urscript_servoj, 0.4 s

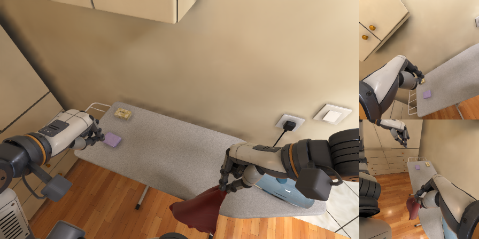R joints 101 12 -57 113 102 -77 61, 225 128 1277, -41 20 -89, 55 84 -6, 0, tips 11 42 124, 19 49 125, 7 45 63, -10 43 56, -22 42 51. L joints -51 58 118 115 104 -97 -4, 227 447 1279, 35 0 -94, -94 0 -35, 0, tips 9 -45 122, 21 -49 125, 6 -44 73, -10 -40 64, -21 -39 58. Torso joints 664. Camera 73 179 1664, 58 21 -79, 35 -94 1
servoj([1.7638, 0.2150, -0.9974, 1.9715, 1.7871, -1.3506, 1.0694]) # right
rq_move(255) # right
set_thumb([0.011, 0.042, 0.124]) # right
set_index([0.019, 0.049, 0.125]) # right
set_middle([0.007, 0.045, 0.063]) # right
set_ring([-0.010, 0.043, 0.056]) # right
set_little([-0.022, 0.042, 0.051]) # right
servoj([-0.8914, 1.0099, 2.0600, 2.0022, 1.8125, -1.6887, -0.0752]) # left
rq_move(255) # left
set_thumb([0.009, -0.045, 0.122]) # left
set_index([0.021, -0.049, 0.125]) # left
set_middle([0.006, -0.044, 0.073]) # left
set_ring([-0.010, -0.040, 0.064]) # left
set_little([-0.021, -0.039, 0.058]) # left
set_torso([0.664])

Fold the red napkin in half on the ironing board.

set_thumb([0.016, 0.056, 0.118]) # right
set_index([0.019, 0.034, 0.119]) # right
set_little([-0.021, 0.041, 0.052]) # right
set_thumb([0.012, -0.045, 0.122]) # left
set_middle([0.006, -0.043, 0.070]) # left
set_ring([-0.010, -0.041, 0.062]) # left
set_little([-0.020, -0.039, 0.056]) # left
